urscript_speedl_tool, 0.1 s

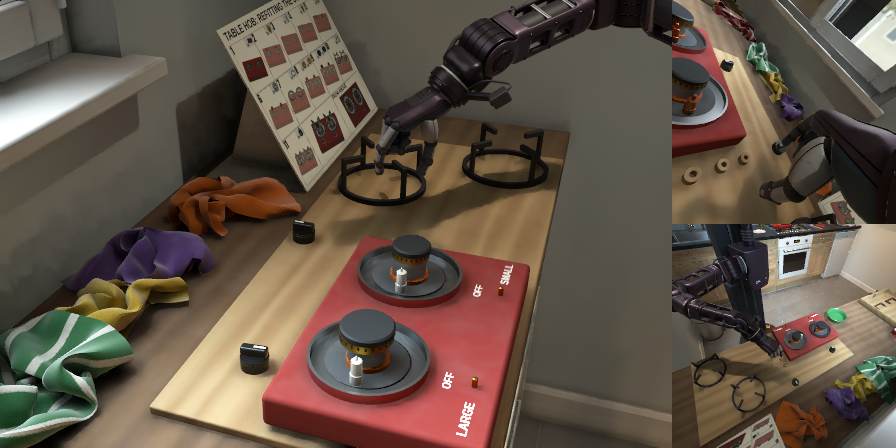R 93 454 974, -15 99 -6, -94 -16 -29, 34, tips 13 8 105, 13 71 105, 5 37 62, -8 34 56, -18 33 50. Base. Camera 586, 0 49 87, 100 0 0

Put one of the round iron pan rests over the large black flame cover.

speedl(in_tool([-0.205, -0.119, -0.002, -0.12, 0.05, -0.20]), a=5)
rq_move(147)
set_thumb([0.000, 0.000, 0.000])
set_index([0.000, 0.000, 0.000])
set_middle([0.000, 0.000, 0.000])
set_ring([0.000, 0.000, 0.000])
set_little([0.000, 0.000, 0.000])
set_base([0.000, 0.000, 0.00])
